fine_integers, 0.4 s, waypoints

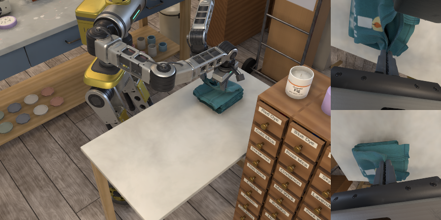R 506 -62 138, -1 17 -98, -42 -90 -15, 3. L 409 -15 139, 14 10 -99, -42 -90 -15, 3. Base. Camera 641 -1245 1139, -23 68 -70, 96 29 -2
50605,-6216,13769,-29032,6346,709,309,40852,-1549,13879,-29377,6612,-1686,269,0,0,0

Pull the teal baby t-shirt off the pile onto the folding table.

56164,2175,23039,-28115,8034,286,553,47062,7982,22848,-28491,8414,-1940,0,-1,-1,0
